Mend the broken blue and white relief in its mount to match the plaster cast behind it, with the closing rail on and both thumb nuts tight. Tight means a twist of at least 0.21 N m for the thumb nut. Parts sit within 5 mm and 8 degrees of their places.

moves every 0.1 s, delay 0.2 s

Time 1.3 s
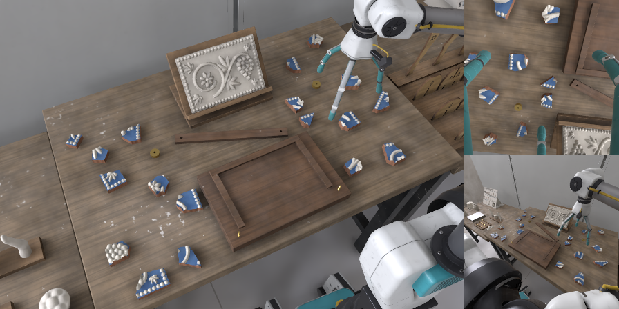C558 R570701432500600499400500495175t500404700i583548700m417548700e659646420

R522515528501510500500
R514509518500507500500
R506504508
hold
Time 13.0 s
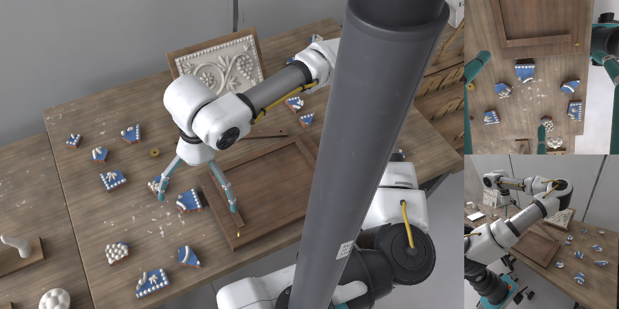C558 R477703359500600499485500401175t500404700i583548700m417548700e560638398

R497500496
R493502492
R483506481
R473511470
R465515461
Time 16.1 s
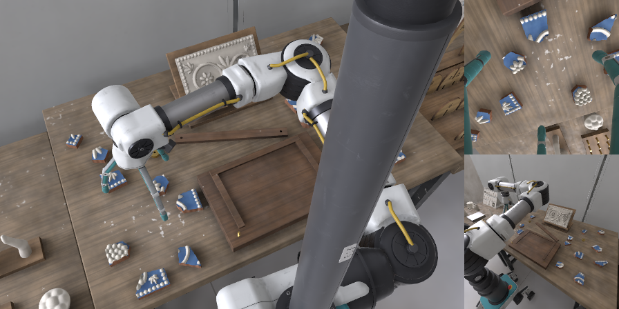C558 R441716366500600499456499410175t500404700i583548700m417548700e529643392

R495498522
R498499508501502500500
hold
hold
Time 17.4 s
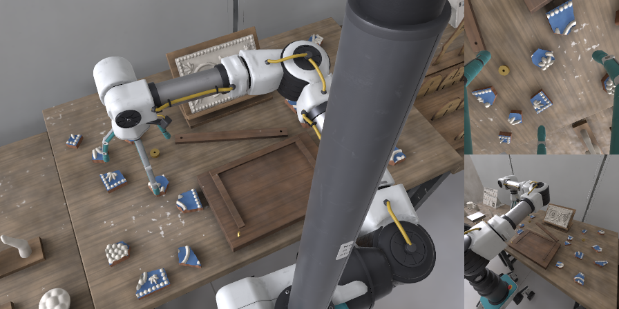C558 R438715382501600499445500416175t500404700i583548700m417548700e529644393

R496500503500502500500
R490501512500505500500
R483502522500508500500
R475502532500512500500e477504490
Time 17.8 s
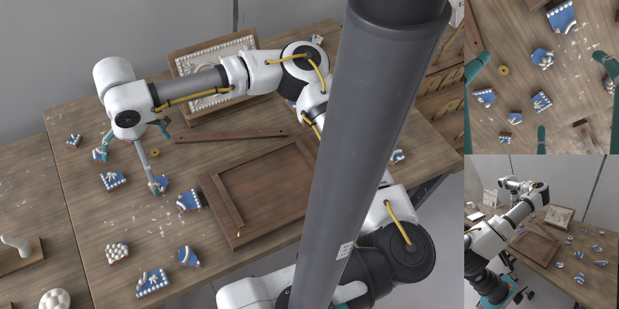C558 R438716382500600499444500417175t500404700i583548700m417548700e529644393

R470501537501514500500
R467501539501516500500
R467502539501516500500
R470502537501515501500
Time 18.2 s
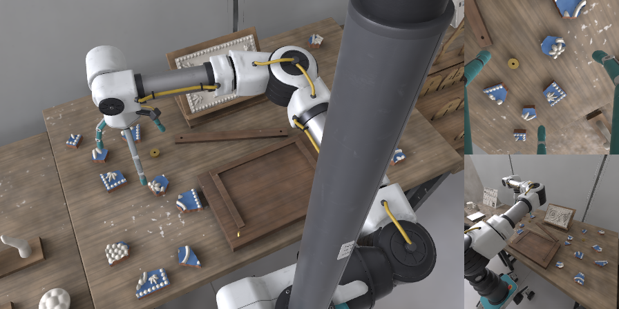C558 R430716392501600499435499424175t500404700i583548700m417548700e522646390

R474501532501512501500
R483499521501508501500
R490499512501505500500
hold
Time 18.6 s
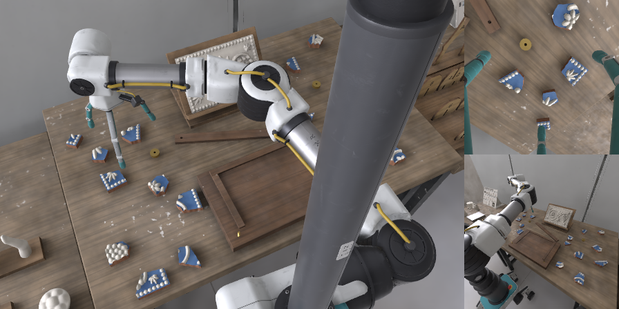C558 R419717405500600498422499437175t500404700i583548700m417548700e508649382

hold
hold
hold
hold
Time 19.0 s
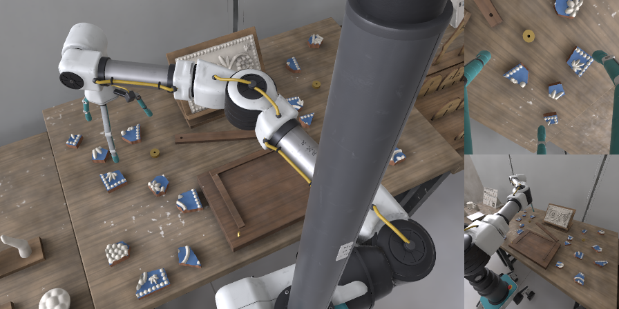C558 R417717408501600499420500441175t500404700i583548700m417548700e504650378

hold
R501499499
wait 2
R502499499
R503499500 B500501501
R504499501 B500501503
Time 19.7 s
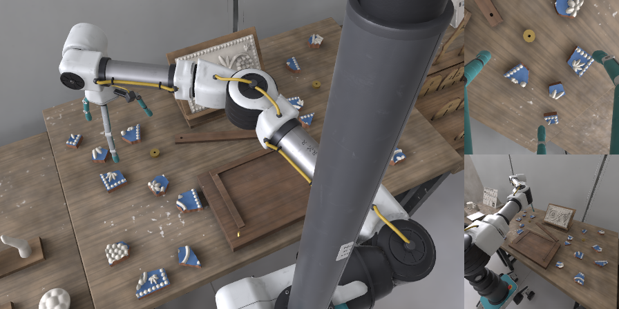C558 R417717409500600499420500441175t500404700i583548700m417548700e504650379

R506499502500501500500 B500501505
R507499503e506497504 B500501506
R510499505500502500500 B500501508
R512498507501502500500 B500502509
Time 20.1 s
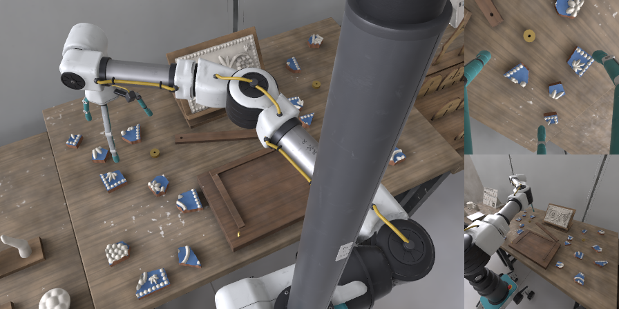C558 R417717408500600499420500440175t500404700i583548700m417548700e504650379

R514498509500503500500 B500502511
R516498510500503500500 B500502512
R517500511500503500500 B500502514
R519500512500503500500 B500503515
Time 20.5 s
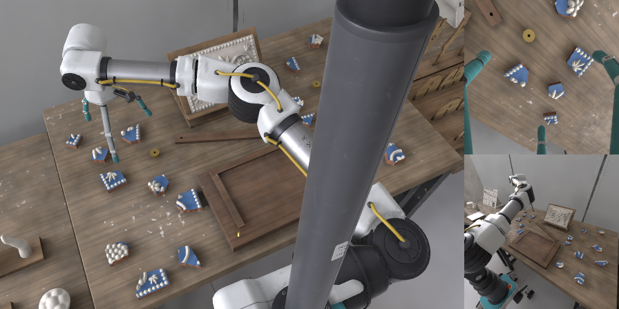C558 R416717408500600499420500440175t500404700i583548700m417548700e505648382

R521499513500504500500 B500503516
R522499514500504500500 B500503517
R524499515500505500500 B500503518
R526499516500505500500e522498513 B500503520
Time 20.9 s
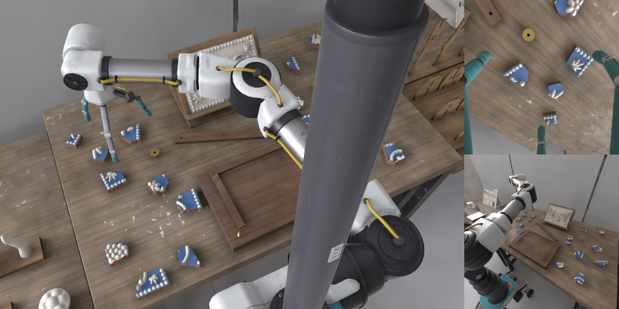C558 R416717408500600499420499440175t500404700i583548700m417548700e506649385

R527499517500505500500 B500503521
R529498518500505500500 B500504522
R530500519500505500500 B500504522
R530500520500505499500 B500504523
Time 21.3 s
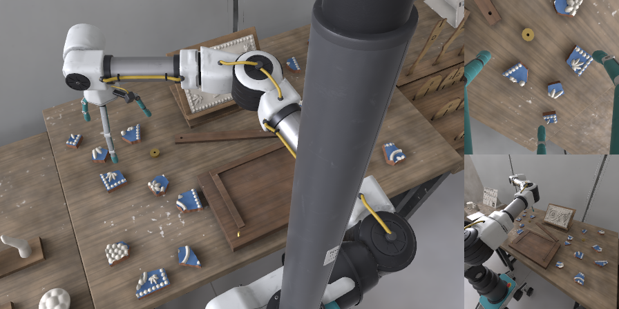C558 R416717408500600499420499440175t500404700i583548700m417548700e507648389

R531499520500506499500 B500504524
R533498521500506499500e528498514 B500505525
R533498522500506500500 B499505525
R533499522500506500500 B499504525
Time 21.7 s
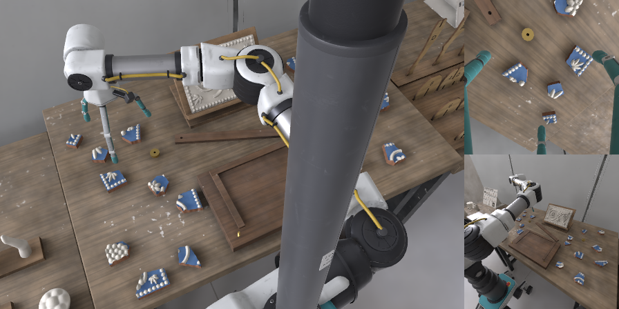C558 R416717408500600499420500440175t500404700i583548700m417548700e507648394

R534498521500506500500 B500504526
R536499522500506500500 B500504526
R535500523500506500500e531500513 B500505526
R535499522500506499500 B500505526
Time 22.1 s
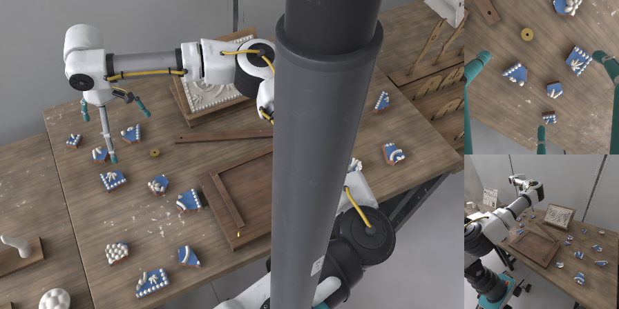C558 R416717408500600499420499440175t500404700i583548700m417548700e508647397

R534498522500506499500 B500505526
R534499522500506499500 B500504526
R534500522500506500500 B500504526
R534498522500506500500e532500511 B500504526
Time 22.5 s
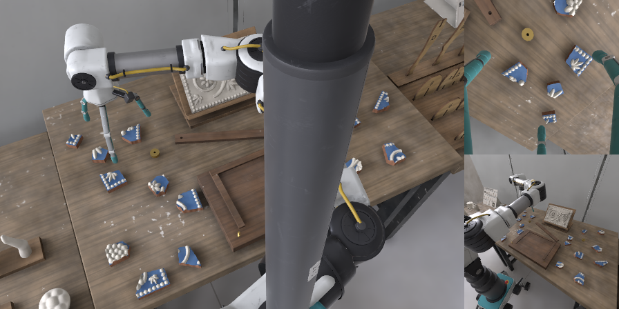C558 R416717408500600499420500440175t500404700i583548700m417548700e508647400

R534499522500506500500 B500505525
R532498521500506500500 B500504524
R531499520500506500500 B500504523
R531498519500505500500 B499504523
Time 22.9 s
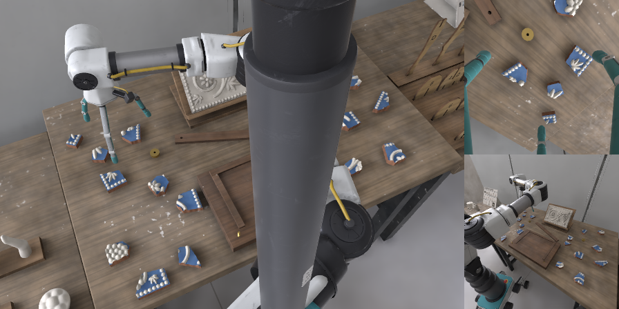C558 R416717408500600499420499440175t500404700i583548700m417548700e508647403

R531498519500505500500 B500504522
R528498518500505499500e525500507 B500504522
R526499518500505499500 B500504521
R525499517500505499500 B499503519
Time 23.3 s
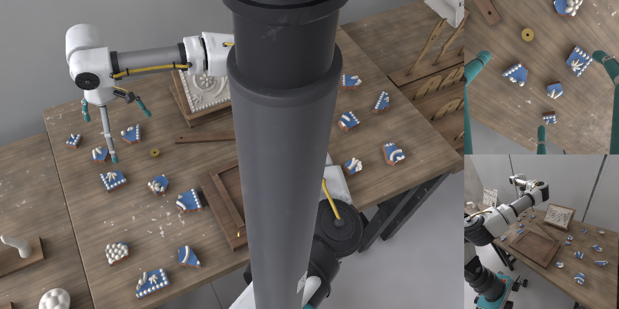C558 R416717408500600499420499440175t500404700i583548700m417548700e509648405

R525498515500505500500 B500503518
R524497514501504500500 B500503517
R521499513500504500500 B500503516
R519499512500503500500 B500502514
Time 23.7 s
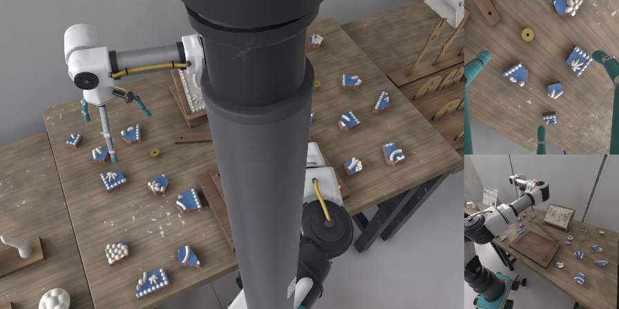C558 R416717408500600499420499440175t500404700i583548700m417548700e508648406

R518499510500503500500 B500502513
R516499510e514500503 B500502511
R514499508500502500500 B500502510
R511498507500502500500 B500502509
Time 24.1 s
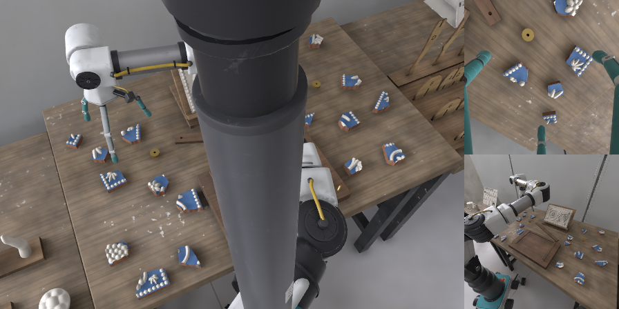C558 R416717408500600499420499440175t500404700i583548700m417548700e509649407

R510499505500502500500 B500501507
R508498504 B500501505
R506498502500501500500 B500500504
R504499501
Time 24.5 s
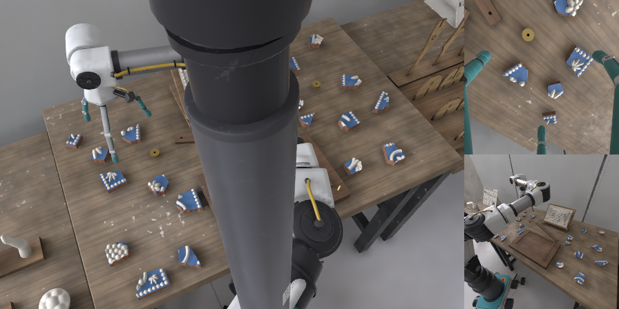C558 R416717408500600499420499440175t500404700i583548700m417548700e509649407

hold
hold
hold
hold
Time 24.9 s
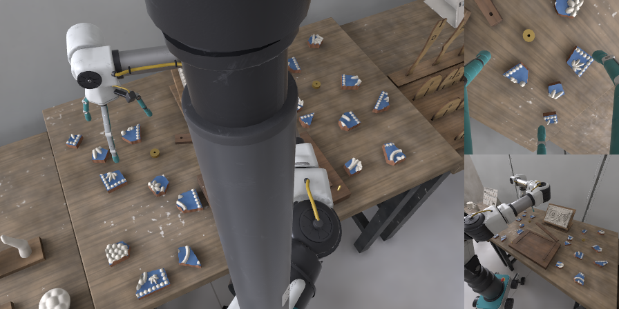C558 R417717408500600499420499440175t500404700i583548700m417548700e509649408

R499499499500499500500t500502501i498499501m502499501
R495500499500497500500t500509503i489494504m511494504
R485503500500493500500t500504500i496498500m504498500
R474507501500488500500t500505499i496498499m504498499
R465510503500483500500t500506498i496498497m504498497
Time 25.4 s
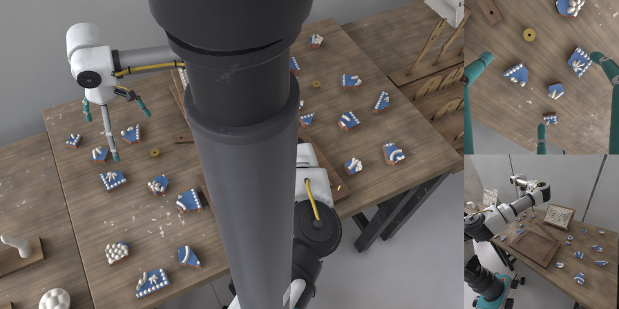C558 R416718409500600499421499438167t500409702i577545702m423545702e509649408

R460512505501480500500t500510499i493496499m507496499
R457512506501479501500t500511499i491495499m509495499
R456513505501479501500t500511500i490494500m510494500e454508484
R456513505500479501500t500512500i490494500m510494500
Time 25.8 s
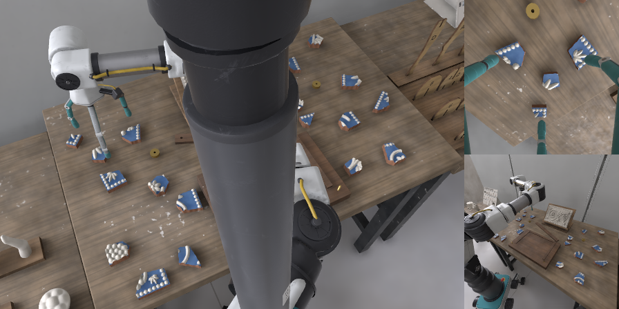C558 R404721410501600498435499424150t500418700i571541700m429541700e498651405

R456512505501478500500t500513500i489494500m511494500
R457512504501478501500t500512500i490494500m510494500
R457511504501479501500t500512500i490494500m510494500
R461512504501480501500t500512500i490494500m510494500
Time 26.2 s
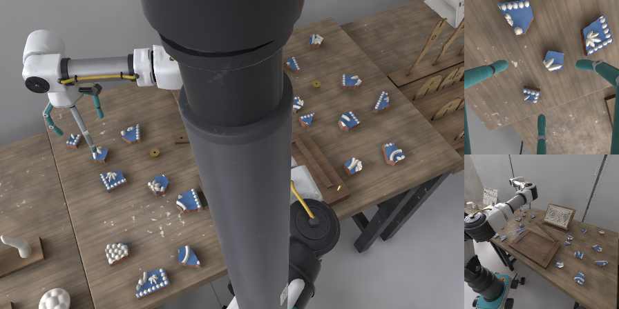C558 R389726413501600498457499410119t500435699i557533699m443533699e482654399

R465510504501483501500t500512500i490494500m510494500
R475508502501487500500t500505500
R486503500t500519498i476486497m524486497
R495501499501497500500t500502500i497498500m503498500
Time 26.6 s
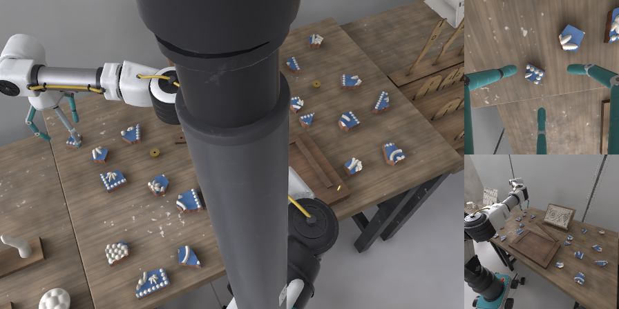C558 R375731414501600498478498402090t500450699i545526699m455526699e465658387

R500499499501499501500t500511499i487492498m513492498
Rt500492501i510506501m490506501
hold
R501498498
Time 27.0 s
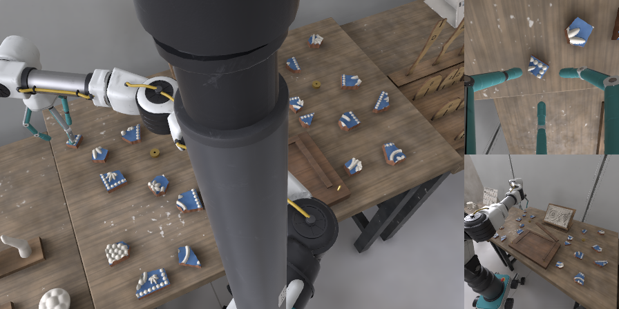C558 R372732414501600499483499401063t500460699i532518698m468518698e459660382

hold
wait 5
R502499499t500501500i499499500m501499500
R503500500t500503500i498499500m502499500
R506504502500501500500t500505500i496498500m504497500
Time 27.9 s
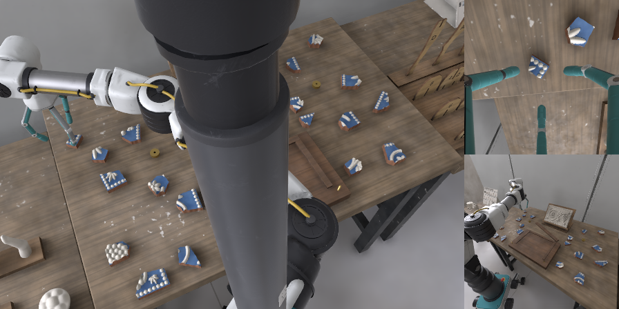C558 R372732415501600499483499401081t500453699i541524699m459524699e459659382

R509508503i495497500m505497500e504503504
R510511504500502500500t500509499i488493499m512493499
R510512504t500504500i497498500m503499500
R508514502i498499500m502499500
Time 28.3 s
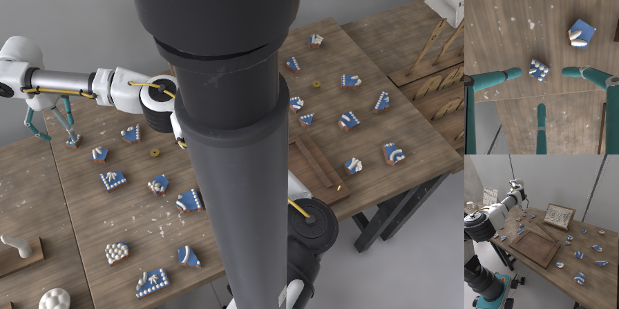C558 R374733416501600499482499402073t500457699i537522699m463521699e460660384

R505517501t500500501i502501501m498501501
R503517500t500501500
R501516498
R501511498
